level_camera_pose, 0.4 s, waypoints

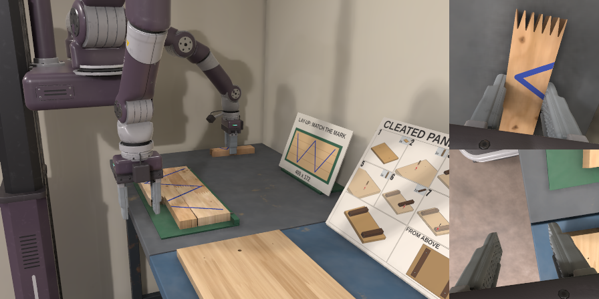R -182 376 824, 0 100 1, 93 0 38, 57. L 24 458 1566, 0 100 0, -31 0 95, 42. Base. Camera 477, 0 28 96, 100 0 0
R454594456500600501593500538057 L506614641500600500469500595042 B500500500

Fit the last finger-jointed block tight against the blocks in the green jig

R454594456500600500593500538057 L506613641500600500469500595032
